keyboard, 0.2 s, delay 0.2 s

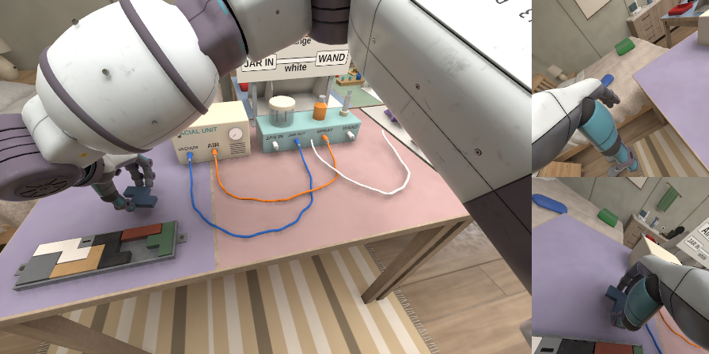R -312 373 342, 0 100 9, 3 -9 100, 50, tips 21 23 153, 30 93 154, 6 93 154. L -702 252 275, 0 100 2, 20 2 -98, 119, tips 21 14 152, 30 -128 154, 6 -130 155. Camera 1235, 0 69 73, 100 0 0

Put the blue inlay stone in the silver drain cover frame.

R> d8 f2 s28 i1 q3 x15 L> x1
